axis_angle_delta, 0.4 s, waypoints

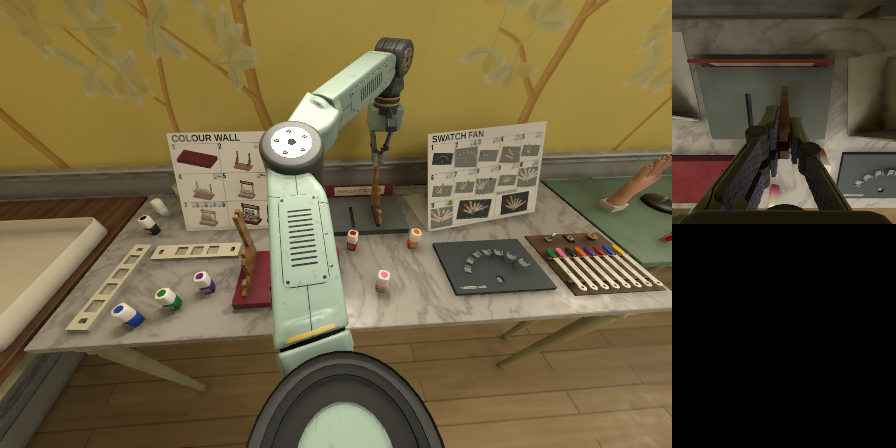R 858 -66 205, 0 0 -100, 15 -99 0, 9. Base. Camera 237 7 548, 70 6 -72, 9 -100 0

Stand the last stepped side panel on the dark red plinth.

position: -5.2 2.6 5.5; rotation: 0.37 -0.93 0.00 1.6; gripper: 0.0
base: 0.0 0.0 0.0
